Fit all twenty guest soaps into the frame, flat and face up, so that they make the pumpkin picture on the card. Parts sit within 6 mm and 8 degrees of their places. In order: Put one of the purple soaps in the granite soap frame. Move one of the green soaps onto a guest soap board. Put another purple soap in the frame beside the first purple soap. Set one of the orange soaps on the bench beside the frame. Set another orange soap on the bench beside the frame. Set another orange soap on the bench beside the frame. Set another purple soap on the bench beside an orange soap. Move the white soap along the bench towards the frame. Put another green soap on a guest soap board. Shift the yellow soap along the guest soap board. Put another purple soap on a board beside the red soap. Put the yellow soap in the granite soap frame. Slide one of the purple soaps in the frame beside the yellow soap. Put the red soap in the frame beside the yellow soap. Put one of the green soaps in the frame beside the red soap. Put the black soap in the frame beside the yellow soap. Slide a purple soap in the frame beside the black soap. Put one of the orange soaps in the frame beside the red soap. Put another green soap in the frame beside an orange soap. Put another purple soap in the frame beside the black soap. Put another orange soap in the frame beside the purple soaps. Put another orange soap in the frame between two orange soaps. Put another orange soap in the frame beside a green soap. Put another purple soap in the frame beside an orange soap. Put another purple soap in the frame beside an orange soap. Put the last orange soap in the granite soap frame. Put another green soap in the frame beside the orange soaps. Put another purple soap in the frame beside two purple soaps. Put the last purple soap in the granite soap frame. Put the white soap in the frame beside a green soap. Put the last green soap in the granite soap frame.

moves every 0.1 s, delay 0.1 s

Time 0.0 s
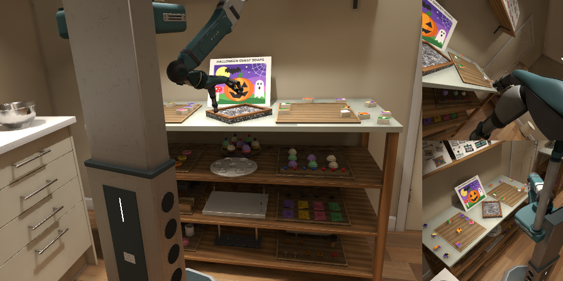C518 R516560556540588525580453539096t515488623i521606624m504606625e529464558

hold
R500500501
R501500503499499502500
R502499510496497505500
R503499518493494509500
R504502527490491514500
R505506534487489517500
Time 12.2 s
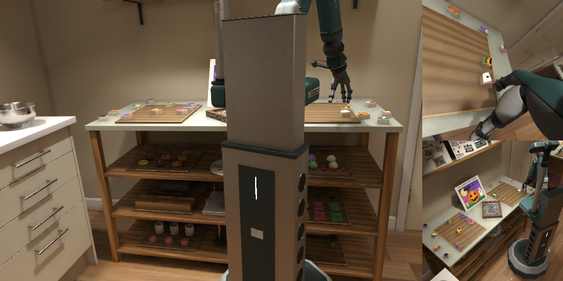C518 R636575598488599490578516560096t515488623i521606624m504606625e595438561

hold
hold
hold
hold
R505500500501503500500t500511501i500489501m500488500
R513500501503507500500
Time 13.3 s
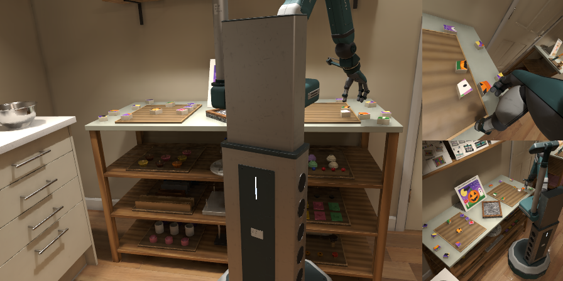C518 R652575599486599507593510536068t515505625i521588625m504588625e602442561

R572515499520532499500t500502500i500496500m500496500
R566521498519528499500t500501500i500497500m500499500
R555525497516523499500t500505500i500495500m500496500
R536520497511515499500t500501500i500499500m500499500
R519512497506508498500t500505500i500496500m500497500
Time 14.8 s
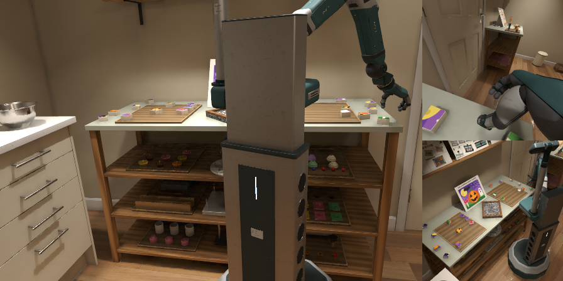C518 R696587603507585553596508473050t515514625i521579625m504580625e627463565

R492502543505496498500
R494504537505497498500
R496508523504498499500
R498512510
R499515504
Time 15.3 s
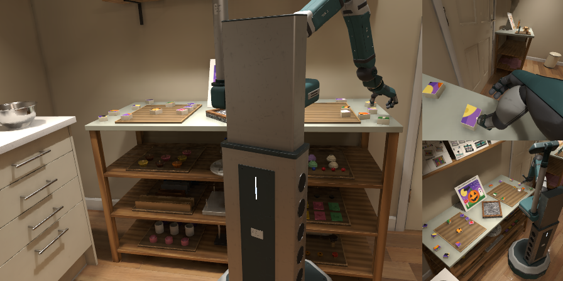C518 R694589622506580560598507480050t515514625i521579625m504580625e627468574

R500516502t500505500i500495500m500495500
R500512501
R500506500t500505500i500495500m500495500
Rt500505500i500495500m500495500
Rt500504500i500495500m500495500
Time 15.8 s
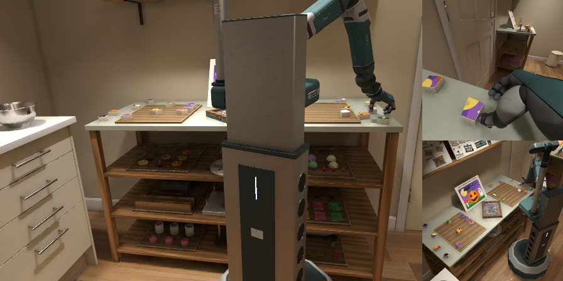C518 R693595623506579561598507480041t515518625i521575625m504575625e629473576

Rt500504500i500495500m500495500
Rt500505500i500495500m500495500
Rt500505500i500495500m500495500
Rt500505500i500495500m500495500
Rt500505500i500495500m500495500
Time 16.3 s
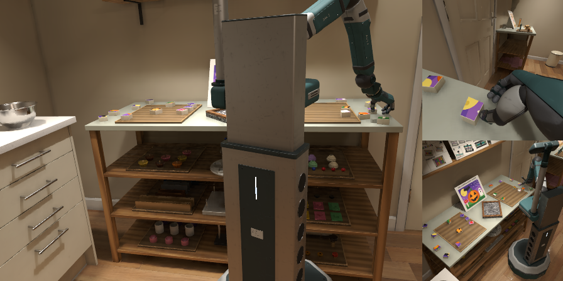C518 R693595623506579561598507480028t515524625i521568625m504568625e629473576

Rt500505500i500495500m500495500
Rt500505500i500494500m500495500
Rt500498500i500501500m500503500
Rt499484500i500518500m500515500
Rt499481500i500522500
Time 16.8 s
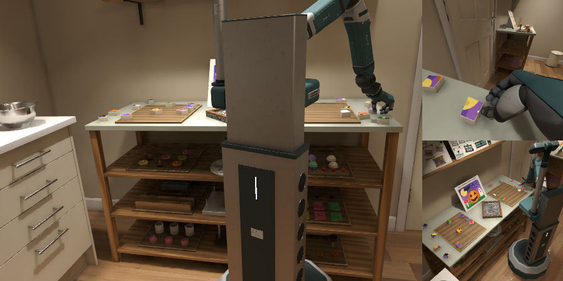C518 R693595623506579561598507480014t516531625i521560626m504560626e629473576

Rm500516500
hold
hold
hold
hold
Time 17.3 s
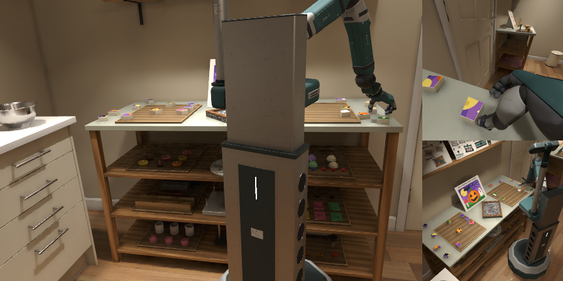C518 R693595623506579561598507480054t515513625i521582626m504581626e629473576

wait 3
R500499500
hold
R500499499
hold
R500500500
hold
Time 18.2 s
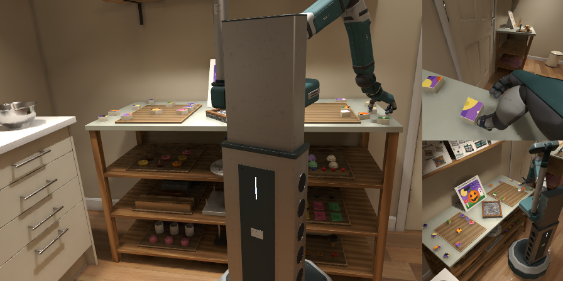C518 R693595623506579560598507480055t515512625i521582626m504582626e629473576

hold
R499493500
R499486500
R498481497
R496480492500501500500t501503500m500499500
R490487482500502500500t501502500i500498500m500498500
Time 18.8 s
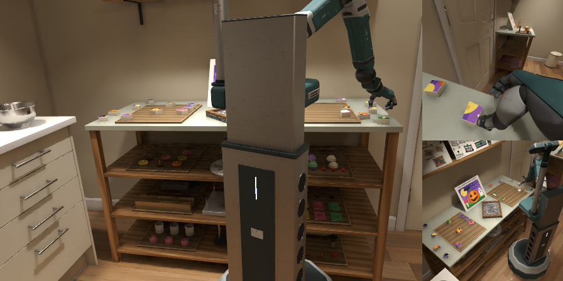C518 R693589622507579560598507480054t515512625i521582626m504582626e627469574

R485496476500502500500
R489500482500502500500i500498500
R496501491
R499501497
hold
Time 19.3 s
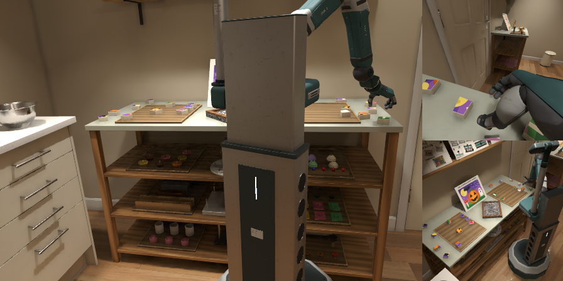C518 R688587614509579560597507477051t515514625i521580626m504580626e625464570

hold
R501500505500499500500
R502500512500498500500t500499500i500501500m500501500
R504501525500496500500
R506502536500495500500
R505504534500495500500
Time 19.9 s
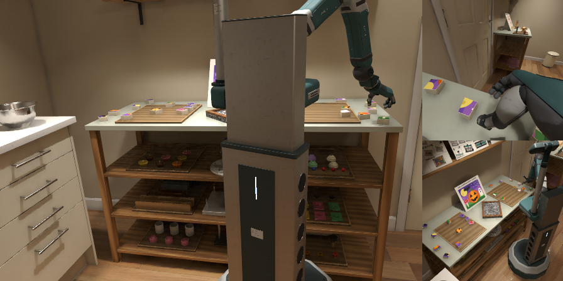C518 R689587619507579560598507480052t515514625i521580626m504581626e625465573

R504506526500496500500
R503508514
R502511505
R501513501
R500514500t500505500i500495500m500495500
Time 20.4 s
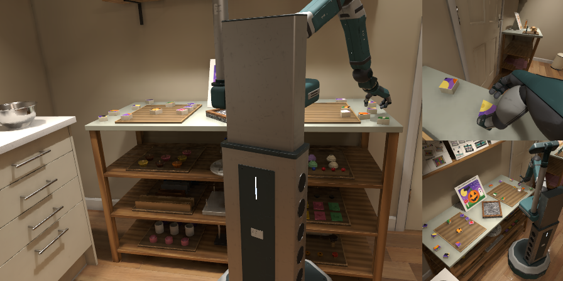C518 R691590631503580560599507486052t515514625i521581626m504581626e626471578

R500509500
R500504500t500505500i500495500m500494500
R500501499t500505500i500494500m500494500
Rt500505500i500494500m500494500
R500500500t500505500i500494500m500494500
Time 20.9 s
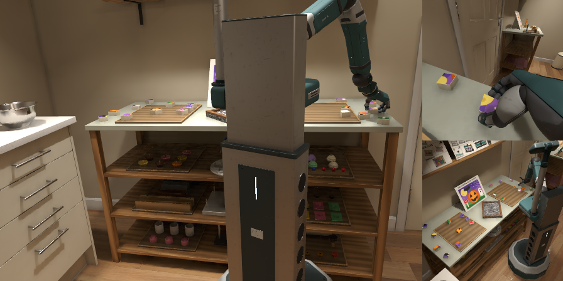C518 R691595631503579561599507486040t516519625i521574626m504574626e628474579

Rt500500499i500499500m500497500
Rt500505499i500497499m500499499
Rt500510498i500495499m500498499
hold
Ri500494499m500497499
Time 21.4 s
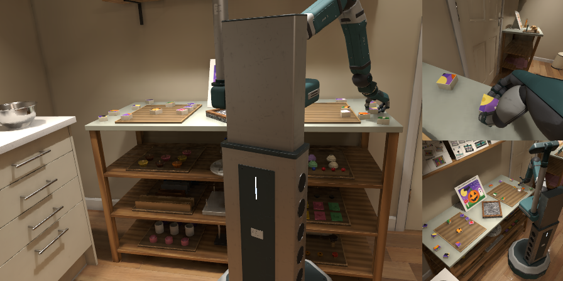C518 R691595631503579561599507486036t515520624i521571626m504571626e628474579

R500499500
R500494500
R499486499
R498475499
R495467500
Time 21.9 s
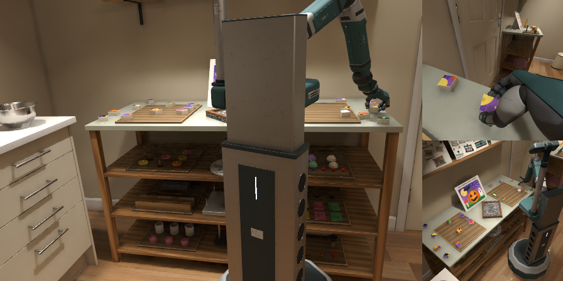C518 R691593631503579561599507486035t515521624i521571626m504571625e627472579

R482473503501500502500
R466485505503499503500
R449494507503498505500
R437498509504497506500
R432499510504497507500
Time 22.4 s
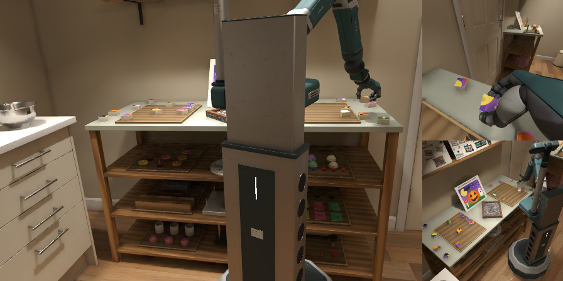C518 R677581632499577563598512487035t515521624i521571626m504571625e617460577

R430500511504496507500
R429501512504495507500
R428502512503494508500
R427502511503493508500
R427502510503492507500t502509499
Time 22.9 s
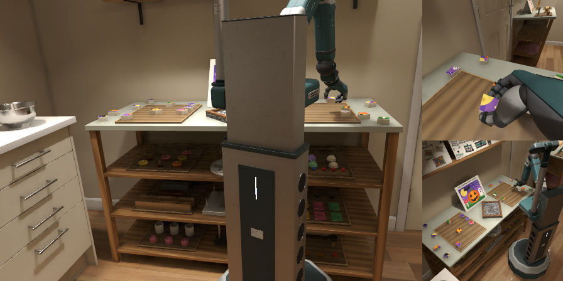C518 R640581638484571568597525496035t515521624i521571626m504571625e604454583

R427501511502491508500
R426500512501490508500
R425500512501489508500
R424501513501489508500
R425503513500489509500
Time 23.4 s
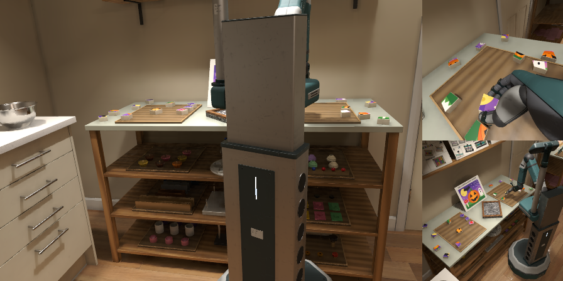C518 R605581643466566567593536511035t516521625i521571626m504571625e587451589

R426503514499488508500
R426503512499488507500
R427503510499489507500
R434504508498490507500
R444503506498492505500
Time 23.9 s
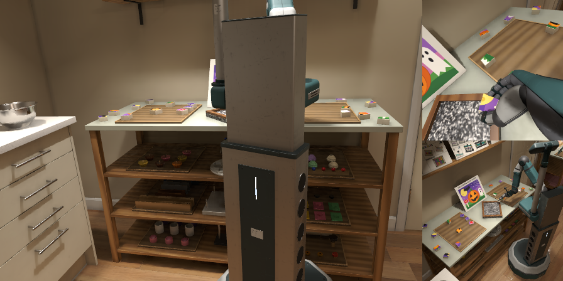C518 R563582650443560556581550530035t516521625i521571626m504571625e568452595

R462502504498495504500
R479501502499497502500
R490500501
hold
hold
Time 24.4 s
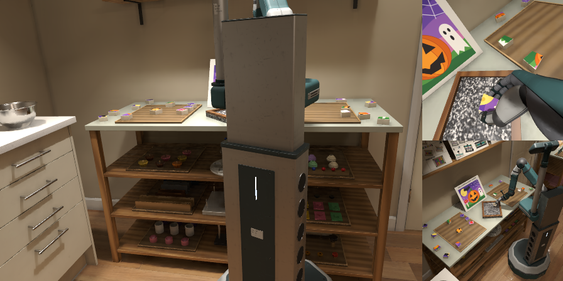C518 R546583652435558550576555536035t516521625i521571626m504571625e559453596

hold
R500501500
R500504500t500508498
R500508499501499500500
R500511498501499499500t500506499i500495499m500498499
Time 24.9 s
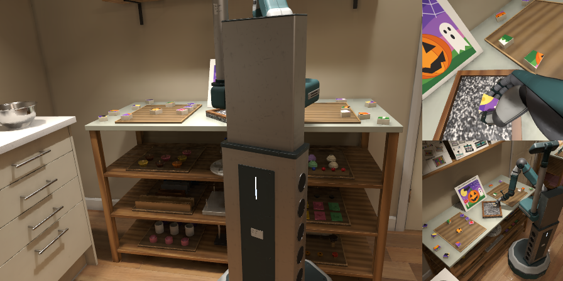C518 R545584652435557549575555536035t516521625i521571626m504571625e559453597

R500509499501499499500t500502500i500498500m500499500
R500504500t500499500i500501500m500501500
R500502500500500500500t500497500i500504500m500503500
Rt500495500i500505500m500506500
R500500500t500491500i500510500m500512500
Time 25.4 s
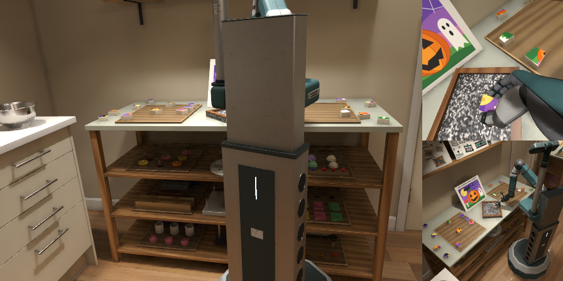C518 R545588652435557549575554538037t516519625i521572626m504571625e559457600

Rt500494500i500507500m500514500
Rm499514500
R500498500m499512501
R500494500m499511501
R500488500t500501500m499509501
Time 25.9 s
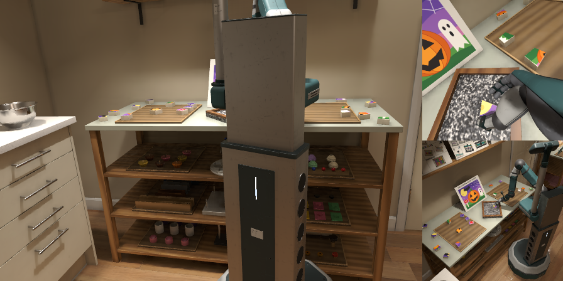C518 R545587652435558549576554538054t515512624i521581626m505581625e559456599

R501482500m499503500
R510483498500499497500t499500500m500496500
R523491495500498493500t500499500m500494500
R539496491500497489500m500495500
R554497487499496486500m500497500
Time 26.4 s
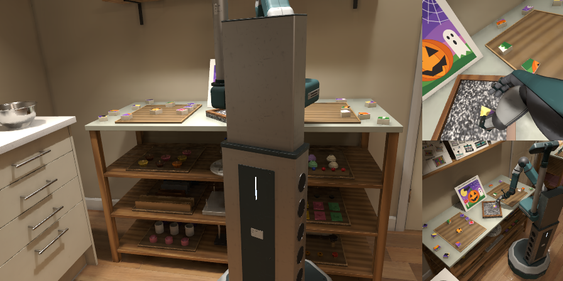C518 R550580651437561548578550538056t515512624i521581626m504585625e562450592

R563497485498496483500
R568498485497496482500
R570498485496496482500
R570498485494496483500
R570499483493495483500
